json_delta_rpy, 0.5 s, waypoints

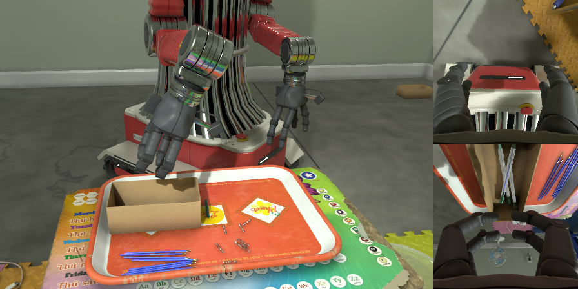R 290 -511 360, -32 -32 -89, 71 -71 0, 19, tips 18 -18 130, 18 16 130, -18 18 130, -18 -18 130. L 326 -9 266, -1 0 -100, 0 -100 0, 126, tips 18 74 147, 18 -74 147, -18 -74 147, -18 74 147. Camera 757 -922 703, -54 72 -43, 79 61 1

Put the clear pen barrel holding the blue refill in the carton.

{"right": {"position": {"x": -2.7, "y": -2.7, "z": 58.8}, "rotation": {"roll": 13.0, "pitch": -13.4, "yaw": -1.3}, "grip": 0.48, "thumb": {"thumb_x": 0.0, "thumb_y": -21.1, "thumb_z": 11.3}, "index": {"index_x": 0.0, "index_y": 24.3, "index_z": 12.2}, "middle": {"middle_x": 0.0, "middle_y": 22.5, "middle_z": 11.2}, "ring": {"ring_x": 0.0, "ring_y": -22.4, "ring_z": 12.2}}, "left": {"position": {"x": -0.2, "y": 0.1, "z": -0.3}, "rotation": {"roll": -0.1, "pitch": -0.4, "yaw": 0.0}}}
